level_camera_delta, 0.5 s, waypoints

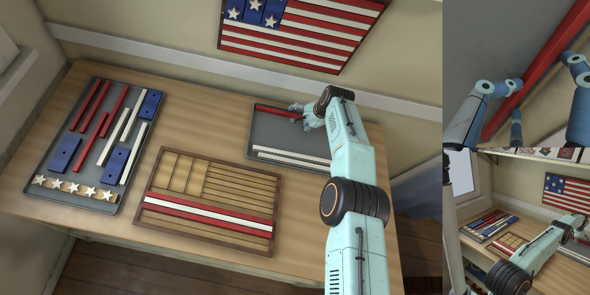R 410 790 545, 6 94 32, 19 -33 93, 88, tips 0 3 140, 66 38 147, -66 38 147. Base. Camera 1647, 9 88 46, 99 -10 0

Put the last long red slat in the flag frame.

R498506492496500500498t500500500i500497501m502498501 B500500500
